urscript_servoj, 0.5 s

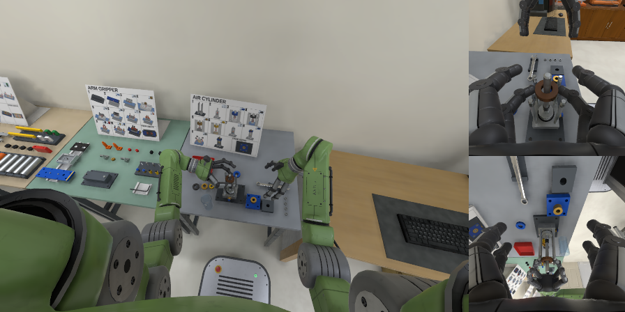R joints -1 -23 69 67 150 142 -46, 456 -91 179, 0 41 -91, -100 0 0, 119, tips 18 -68 146, 18 68 147, -18 68 147, -18 -68 147. L joints 17 -13 49 54 119 -135 44, 460 81 171, 0 -94 -35, -100 0 0, 74, tips 18 45 147, 18 -44 146, -18 -25 147, -18 26 147. Torso joints 807. Base. Camera 105 11 824, 58 8 -81, 14 -99 0
servoj([-0.0110, -0.4063, 1.2022, 1.1659, 2.6161, 2.4849, -0.7984]) # right
rq_move(13) # right
set_thumb([0.018, -0.068, 0.146]) # right
set_index([0.018, 0.068, 0.147]) # right
set_middle([-0.018, 0.068, 0.147]) # right
set_ring([-0.018, -0.068, 0.147]) # right
servoj([0.3053, -0.2260, 0.8536, 0.9468, 2.0794, -2.3555, 0.7739]) # left
rq_move(106) # left
set_thumb([0.018, 0.045, 0.147]) # left
set_index([0.018, -0.044, 0.146]) # left
set_middle([-0.018, -0.025, 0.147]) # left
set_ring([-0.018, 0.026, 0.147]) # left
set_torso([0.807])
set_base([0.000, 0.000, 0.0000])

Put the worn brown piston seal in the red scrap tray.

set_index([0.018, 0.067, 0.147]) # right
set_middle([-0.018, 0.067, 0.147]) # right
set_ring([-0.018, -0.067, 0.147]) # right
servoj([0.3042, -0.2833, 0.9814, 0.9808, 2.1644, -2.4258, 0.9283]) # left
set_index([0.018, -0.045, 0.146]) # left
set_middle([-0.018, -0.015, 0.144]) # left
set_ring([-0.018, 0.015, 0.145]) # left
set_base([0.000, 0.000, 0.0002])
